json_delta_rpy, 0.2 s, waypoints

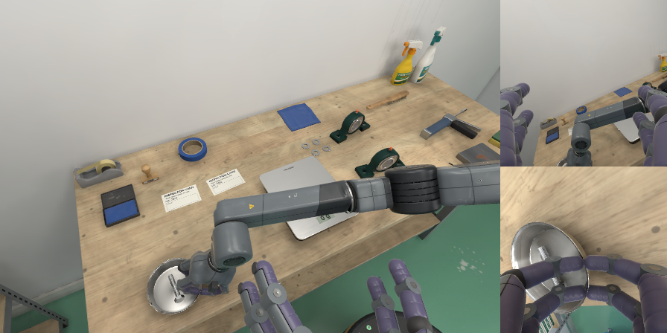R 833 91 27, 37 14 -92, -85 -34 -40, 0, tips 22 -8 156, 22 10 156, -22 11 156, -22 -7 156. L 562 166 519, 50 -86 -7, -82 -45 -35, 151, tips 22 88 176, 22 -88 176, -22 -88 176, -22 88 176. Camera 610 298 845, 21 -62 -76, -94 -33 0

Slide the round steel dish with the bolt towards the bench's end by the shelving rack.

{"right": {"position": {"x": 0.2, "y": 0.1, "z": -0.1}, "thumb": {"thumb_x": 0.0, "thumb_y": 0.0, "thumb_z": -0.5}, "index": {"index_x": 0.0, "index_y": -0.5, "index_z": -0.5}, "middle": {"middle_x": 0.0, "middle_y": -0.5, "middle_z": -0.5}, "ring": {"ring_x": 0.0, "ring_y": 0.5, "ring_z": -0.5}}, "left": {"position": {"x": -0.5, "y": -0.2, "z": 0.0}}}
